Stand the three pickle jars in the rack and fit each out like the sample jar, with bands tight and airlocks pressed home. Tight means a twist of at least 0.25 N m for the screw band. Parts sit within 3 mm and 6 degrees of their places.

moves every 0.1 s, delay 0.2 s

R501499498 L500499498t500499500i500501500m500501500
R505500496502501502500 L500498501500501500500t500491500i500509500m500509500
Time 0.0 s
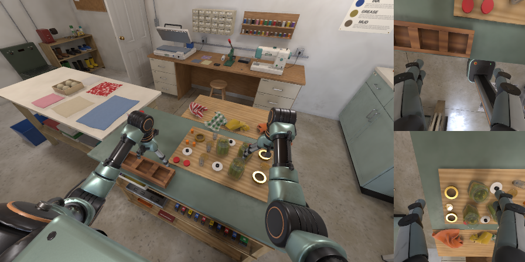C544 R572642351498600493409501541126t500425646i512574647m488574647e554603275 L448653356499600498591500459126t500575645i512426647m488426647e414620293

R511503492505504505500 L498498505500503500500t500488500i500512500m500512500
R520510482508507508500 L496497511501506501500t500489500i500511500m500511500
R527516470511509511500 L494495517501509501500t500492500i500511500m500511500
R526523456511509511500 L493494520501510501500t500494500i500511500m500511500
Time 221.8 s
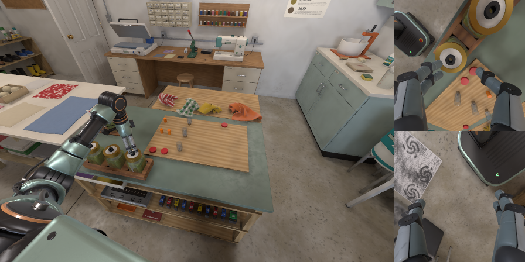C544 R568738200492597478454516587126t500425646i512574647m488574647e547620165 L425639380503600501455501589058t500539645i512464647m488464647e400603304

L535503540501463501500t500495500
L550505533501461501500t500495500
L556508523501461502500t500498500i500502500m500502500
L559511517501460501500t500493499i500507499m500507499
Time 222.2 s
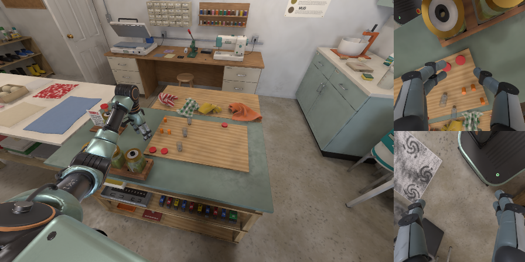C544 R568738199492597478454516587126t500425646i512574647m488574647e547620164 L436641397502600501416501555048t500534645i512469647m488469647e424603317

L558515508501461501500t500499500i500501500m500501500
L555517500501464501500i500499500m500499500
L549517496501468500500
L540514496500473500500
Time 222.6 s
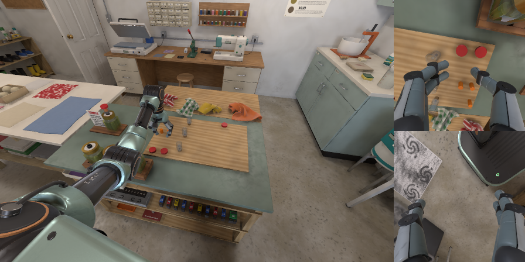C544 R568738199492597478454516587126t500425646i512574647m488574647e547620164 L458647401499600502400499502042t500531645i512471647m488471646e444603321

L530510498500480500500
L521507500501486500500
L510503500501492500500
hold
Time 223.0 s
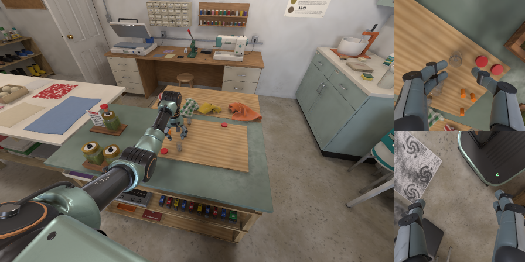C544 R567738199492597478454516587126t500425646i512574647m488574647e547620164 L471652399498600502404499471044t500532645i512470647m488470646e453603320

hold
hold
hold
L500500499
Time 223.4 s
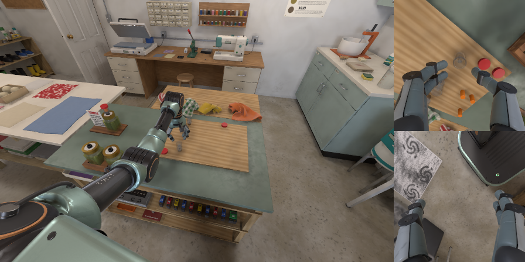C544 R568738199492597478454516587126t500425646i512574647m488574647e547620164 L472652399498600502405499468044t500532645i512470647m488470646e454603320

L499500499
hold
hold
hold
L498515498500500499500
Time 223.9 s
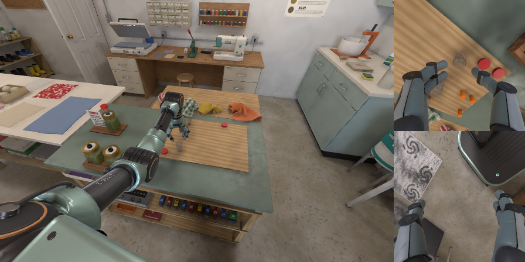C544 R568738199492597478454516587126t500425646i512574647m488574647e547620164 L471653399498600502405499468044t500532645i512470647m488470646e454603320

L498530498
L498538498
L500536500
L500529500
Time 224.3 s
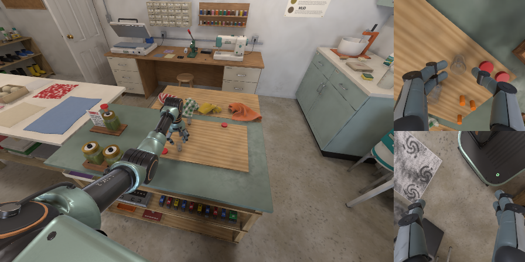C544 R568738199492597478454516587126t500425646i512574647m488574647e547620164 L471663399499600501405500468044t500532645i512470647m488470646e454604320

L500519500
L500508499
hold
hold
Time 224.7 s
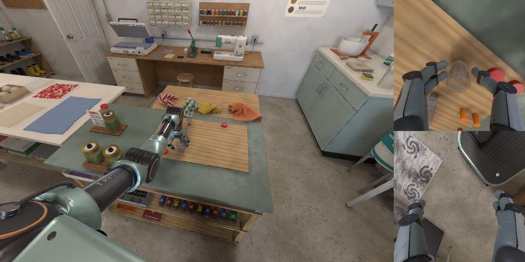C544 R568738199492597478454516587126t500425646i512574647m488574647e547620164 L471672399499600501405500468044t500532645i512470647m488470646e455603320

hold
L499498499t500492500i500508500m500508500
L499497499t500488500i500512500m500512500
Lt500488500i500512500m500512500
Lt500496499i500504499m500503499
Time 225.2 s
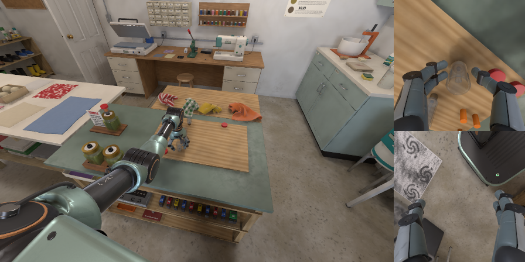C544 R568738199492597478454516587126t500425646i512574647m488574647e547620164 L471672399499600502405500468037t500528645i512474647m488474647e455604320

Lt500486494i500511496m500511496
Lt500475488i500519492m500519492
Lt500471485i500523490m500523490
Lt500470485i500525489m500524490
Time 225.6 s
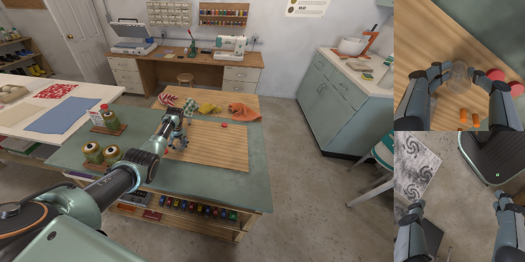C544 R568738199492597478454516587126t500425646i512574647m488574647e547620164 L471672399499600502405500468025t500522645i512479646m488479646e455604320

L499495499t500471486i500525490
L496481498500499500500
L489468497500498500500m500524490
L468467495500494500500
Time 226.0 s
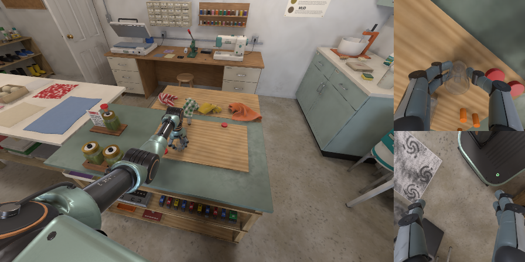C544 R568738199492597478454516587126t500425646i512574647m488574647e547620164 L471671399499600501405500468023t500520644i512479646m488480646e454605319

L449474491500490499500
L437477490500488500500
L436477489500488500500
L438477490500487500500
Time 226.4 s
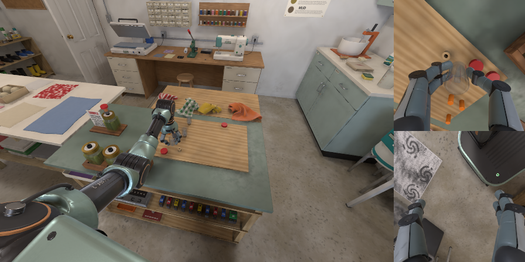C544 R567738199492597478454516587126t500425646i512574647m488574647e547620164 L455658396500600502409500458023t500520644i512479646m488480646e439609316

L441478490499487500500
L441477491499488500500
L442476491500488500500
L439475490500488500500
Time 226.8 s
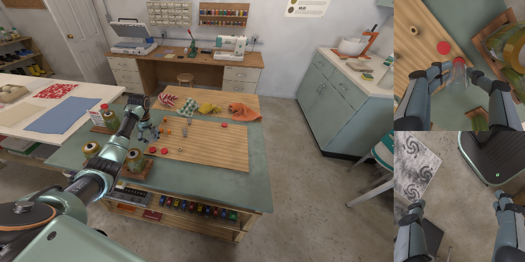C544 R568738199492597478454516587126t500425646i512574647m488574647e547620165 L429649392499600502418500442023t500520644i512479646m488480646e418606313

L438476489500488500500
L437478489500488500500
L437481490500488500500
L438487491500488500500
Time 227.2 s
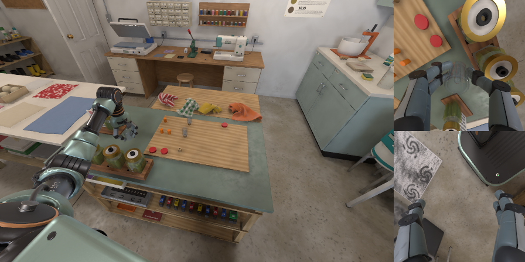C544 R568738199492597478454516587126t500425646i512574647m488574647e547620164 L406640389499600502428501430023t500520644i512479646m488480646e403599310

L437491491500487500500
L438495491500487501500
L440497492500488501500
L451498493500491501500
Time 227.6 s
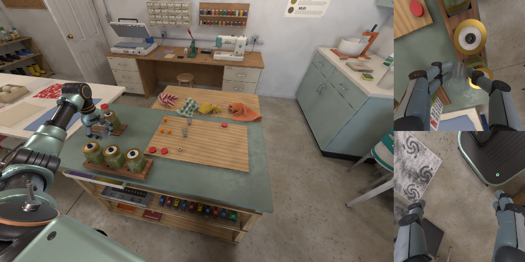C544 R568738199492597478454516587126t500425646i512574647m488574647e547620165 L379635385499600501442501418023t500520644i512480646m488480646e390587306

L465499494500493501500
L481499496
hold
hold
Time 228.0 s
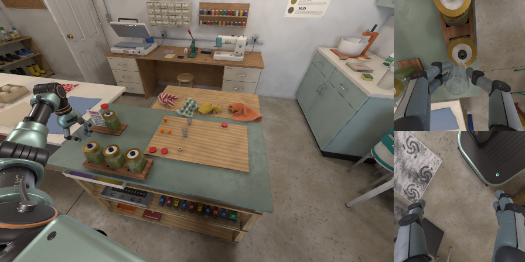C544 R568738199492597478454516587126t500425646i512574647m488574647e548620165 L357635382499600501455500411023t500520644i512480646m488480646e388581308

hold
hold
hold
L502499499
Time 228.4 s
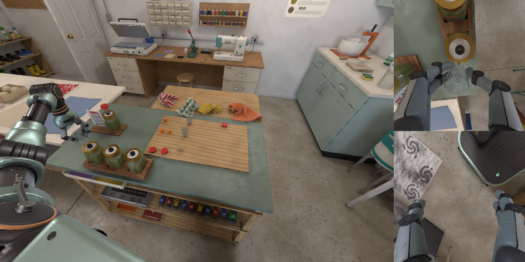C544 R568738199492597478454516587126t500425646i512574647m488574647e548620165 L355635382498600501456500410023t500520644i512480646m488480646e388581308

L502498499
L502498499
hold
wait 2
L511500494
